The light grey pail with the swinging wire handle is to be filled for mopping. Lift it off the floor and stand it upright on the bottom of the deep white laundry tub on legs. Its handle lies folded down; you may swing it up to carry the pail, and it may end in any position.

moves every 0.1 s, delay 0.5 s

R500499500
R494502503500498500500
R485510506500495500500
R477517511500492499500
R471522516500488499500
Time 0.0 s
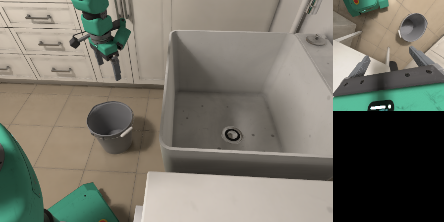C548 R448633419500600500434500575110e433515392

R469525518499485499500
R469527517499483499500
R470526516500482499500
R472523515500482499500
R474523514500482499500
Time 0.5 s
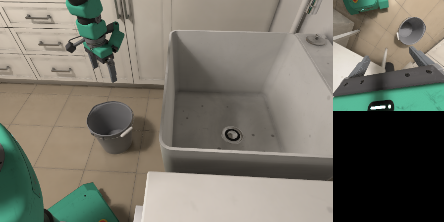C548 R440640423501600499427501568110e429519396

R475523515501483499500
R476521514501483499500
R477521513500482499500
R477521512500482499500
R478521513501482499500
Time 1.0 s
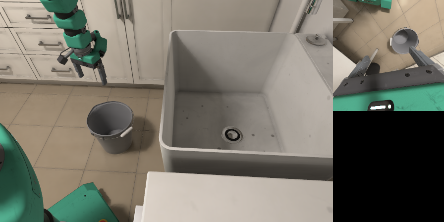C548 R423655432504600497408504540110e415532410

R478522513501483499500
R477523514501483499500
R476524515501482499500
R477526514501482499500
R476529514502482498500
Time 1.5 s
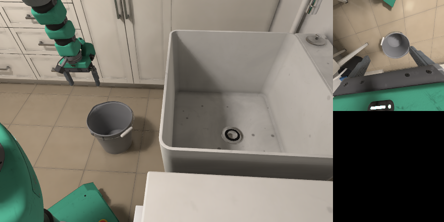C548 R410668439507600499400507507110e403544418

R475529516502482499500
R475532515502483499500
R478535515502484499500
R479532513501487499500
R483526510501491500500
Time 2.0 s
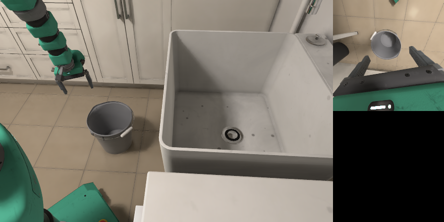C548 R398683447509600501404509474110e391558425

R490516506502495500500
R496506503
hold
hold
hold
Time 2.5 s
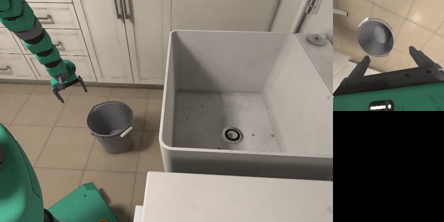C548 R384701455511599505416512448110e379577430

hold
R500497501
R500496501
R500497500
hold
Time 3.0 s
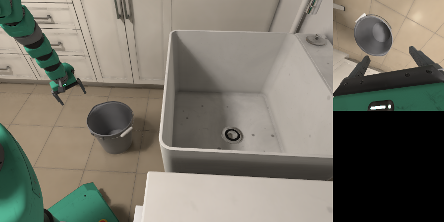C548 R383704456510599507417512445110e377582430

hold
hold
R500500500
R500504500e501505501
R500509500
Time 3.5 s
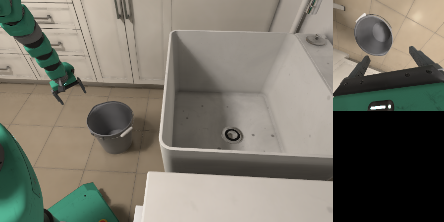C548 R383704456510599507417512445110e377581430

R500513499e500515501
R500518500e500519501
R499523500e500525500
R500524500e501526500
R500523499e501524501
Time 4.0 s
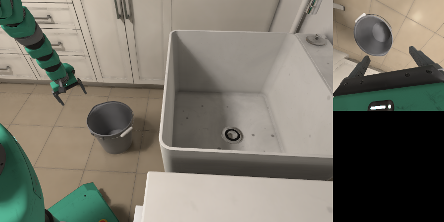C548 R383706456510599507417512445110e377583430

R500522499e500523501
R500520500e501522501
R499519500500499500500e500521500
R500521500e500522501
R500521500e501522501
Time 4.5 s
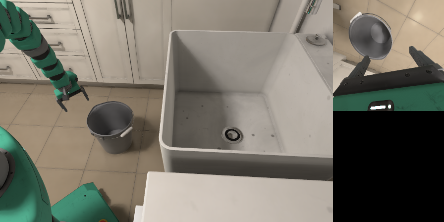C548 R383718456510599507417512445110e377595430

R500519500e500521500
R500520500e500522500
R499520500e500521500
R500520500e500521500
R500520499e500522501
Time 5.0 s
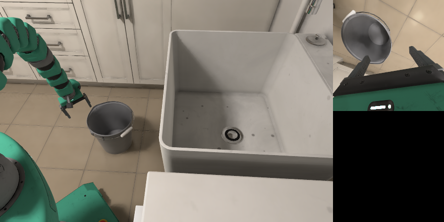C548 R383731456510599507418512445110e377607430

R500520499e500522500
R500520500e500522500
R500519500e500521501
R500515500e500518500
R500510500
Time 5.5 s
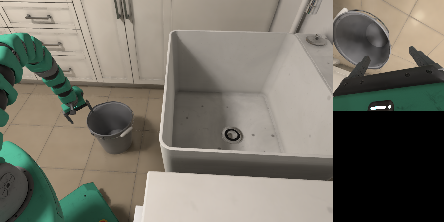C548 R383743456510599507417512445110e377620430

R500505500
hold
R500499500
hold
hold
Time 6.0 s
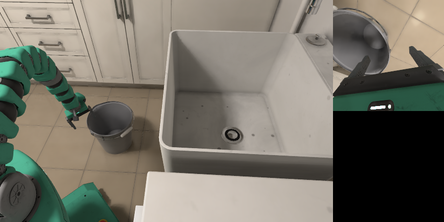C548 R383754456510599507418512445110e377631430

hold
R501510502
R503523505
R504533505
R504538505
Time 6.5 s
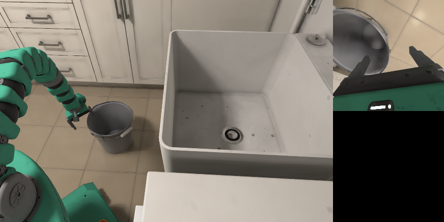C548 R383755456510599507418512445110e377633430

R504539506
R504538503
R503531501
R502523500
R501512500
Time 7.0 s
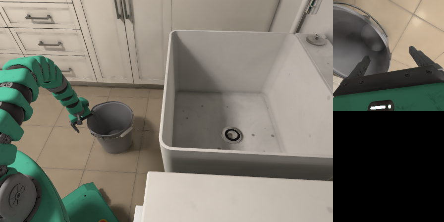C548 R384766458510599506417512445110e380642431

hold
hold
hold
hold
hold
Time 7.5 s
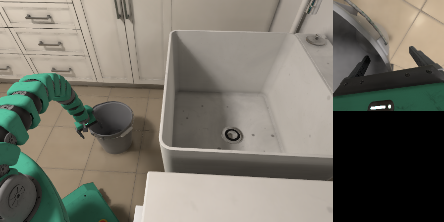C548 R386783460510599506417512445110e383662431

hold
R500499499
hold
R500499500
hold
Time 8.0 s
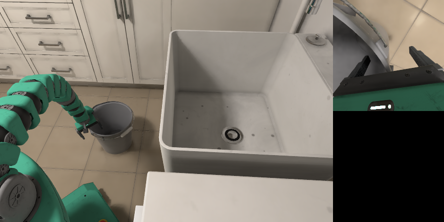C548 R386784460510599507417512445110e383663431

hold
R500498500500500500460
R499498500500500500460
R500498500500500500460
R500499500500500500460
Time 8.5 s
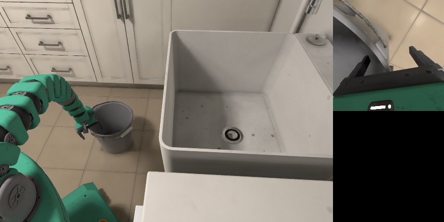C548 R386784459510599507418512445110e383663431

R500499500500500500460
R500498500500500500467
hold
hold
hold
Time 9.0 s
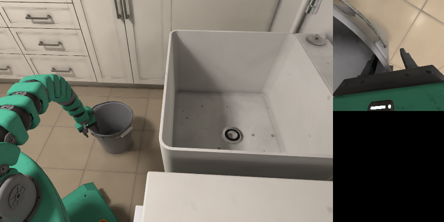C548 R386784460510599507418512445049e383663431

hold
hold
hold
R500497500
hold
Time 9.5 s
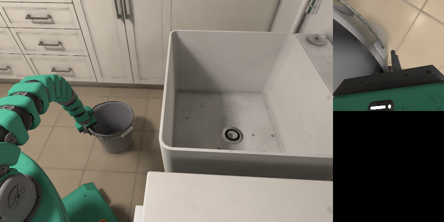C548 R386784460510599507418512445015e383663431

hold
hold
R501495500
R501490500e497491501
R501482500e496484501
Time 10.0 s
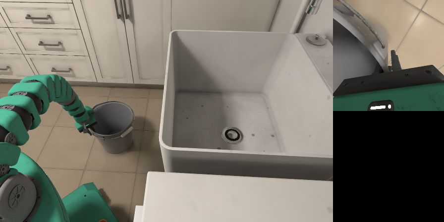C548 R386784459510599507418512445015e383663431

R501475501e494477501
R500473501501500497500e493474500
R500476500e494478500
R500480500e495482500
R501481500e496482500
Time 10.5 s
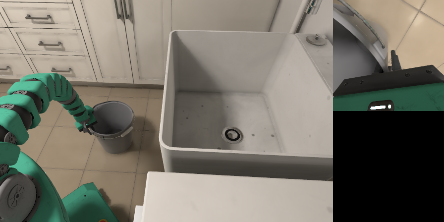C548 R386782459508599506417510445015e384662431

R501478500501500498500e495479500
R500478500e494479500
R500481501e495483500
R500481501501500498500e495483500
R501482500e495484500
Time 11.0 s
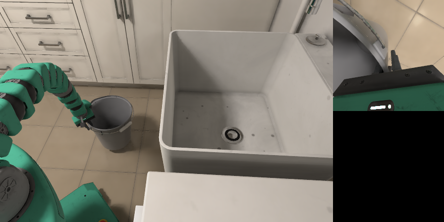C548 R386770459509599506417511445015e384650431

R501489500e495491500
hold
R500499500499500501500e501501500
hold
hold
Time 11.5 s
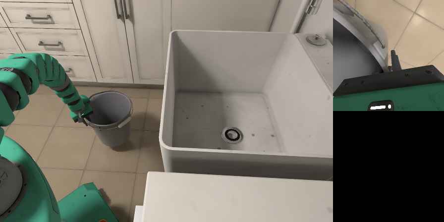C548 R386760460510599507418512445015e384640431

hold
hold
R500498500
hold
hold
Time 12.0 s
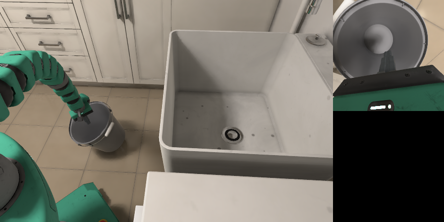C548 R386759459510599506417512445000e383638431

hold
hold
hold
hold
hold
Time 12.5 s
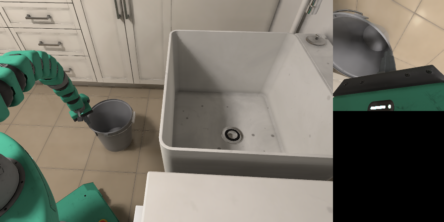C548 R386759460510599507417512445000e383638431

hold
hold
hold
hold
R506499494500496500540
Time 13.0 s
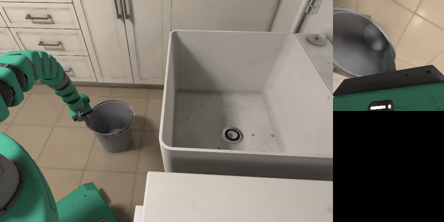C548 R386759460510599507417512445000e383638431

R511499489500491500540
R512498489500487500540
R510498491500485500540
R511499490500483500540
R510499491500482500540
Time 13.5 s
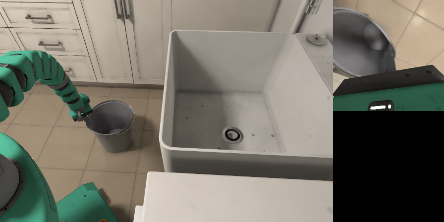C548 R386759459510599507418512444000e383638431

R510499492500483500539
R509498491500483500500
R509498491500483501500
R511498491499484501500
R512498489499487500500
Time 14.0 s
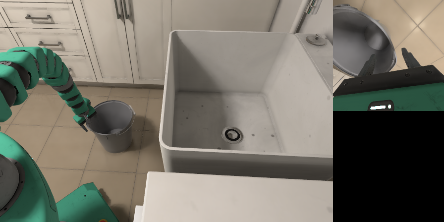C548 R393759454508599510437513424082e389636429

R512498489500490500500
R508499493
hold
R500498500500500500500
hold
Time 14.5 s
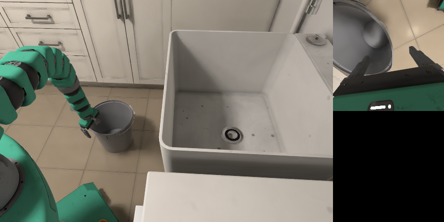C548 R398759449505599511464512407110e397635427

hold
R500503500e499505501
R500511500e500512500
R499518500e500519500
R499522500e500524500
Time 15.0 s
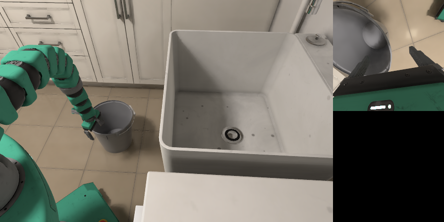C548 R401759447504599512471512405110e401635426

R500524500e500525500
R501522500e501523500
R500520500e500522500
R500518500e499519501
R500512500e499514501
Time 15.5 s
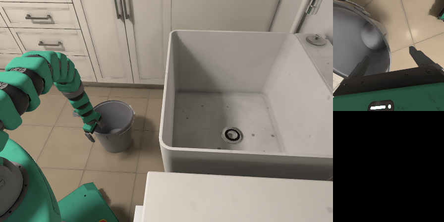C548 R401766447504599512470512405110e401640426

Re501506499
hold
Re499500500
R500501498
hold
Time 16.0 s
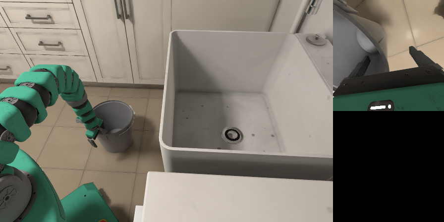C548 R401778446504599512470512405110e401653426

R500500501
R501502504
R502507506
R503509506
R502508504
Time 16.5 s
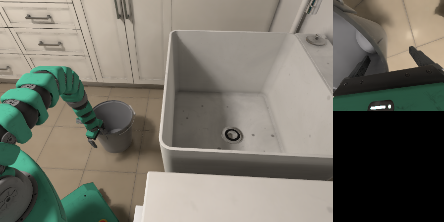C548 R401779446504599511470512405110e401654426

R501504503
hold
hold
hold
R500498501500500500460
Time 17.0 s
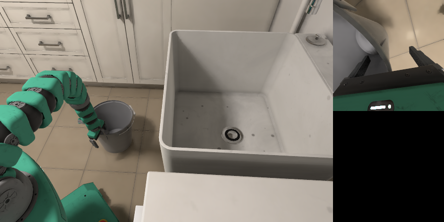C548 R402783449504599511470512405110e403659425

R500498500500500500460
R500498500500500500460
R500499500500500500460
R500499500500500500460
R500498500500500500460
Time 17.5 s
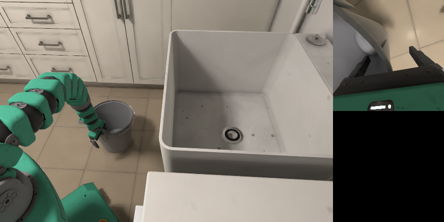C548 R402784449504599512470512405110e404660425

R500498500500500500468
hold
hold
hold
hold
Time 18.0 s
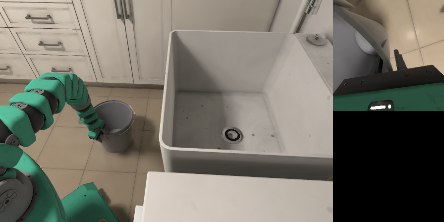C548 R402784449504599511470512405023e404660425

hold
R500496500
R500491500e497492502
R501483501501500500500e498484502
R502475502e497476502
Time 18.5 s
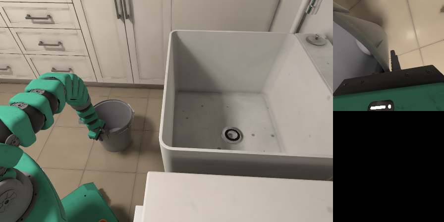C548 R402784449503599511470512405014e404660425

R502469502e495470503
R500470502e494471503
R501475502e495476502
R501478502502500499500e495478501
R502476503503500499500e496477502
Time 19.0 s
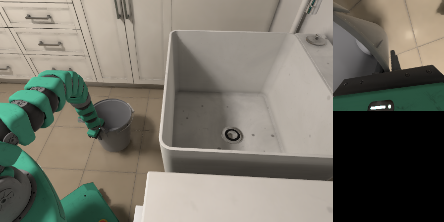C548 R402779449502599510470510405014e405657425

R502476502e496477502
R501479502e496480502
R501485502502500498500
R502491502
hold
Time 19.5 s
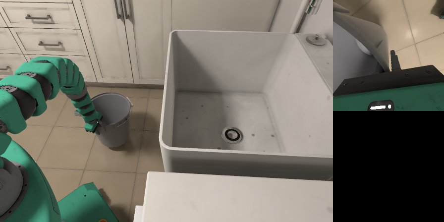C548 R402766449503599511470511405014e404643425

hold
R502497504503500500500
hold
R503494502
R504482499
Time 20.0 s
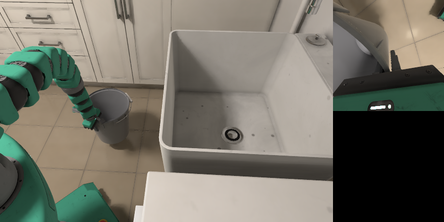C548 R402759449504599511471512405014e403635425

R505469496
R505462496e500464498
R504462494
R505461497
R505464497
